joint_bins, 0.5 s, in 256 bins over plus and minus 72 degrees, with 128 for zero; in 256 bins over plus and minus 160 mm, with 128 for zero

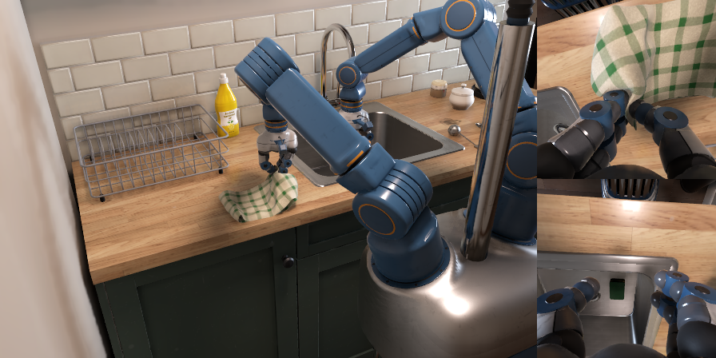R joints -25 40 -3 95 -21 54 -54, 475 -11 1006, 0 0 -100, 0 100 0, 62, tips 0 -43 116, 15 42 117, -15 42 117. L joints 23 36 32 99 -45 60 -69, 490 206 988, 0 0 -100, 17 98 0, 0, tips 0 14 116, 15 -6 119, -15 -7 119. Torso joints 192. Camera -603 672 1604, 81 -33 -48, -39 -92 -5

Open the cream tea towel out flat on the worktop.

128 128 128 128 128 128 128 139 128 128 128 128 128 128 128 128 128 126 133 125 127 126 124 135 0 128 129 129 128 126 129 128 126 129 128
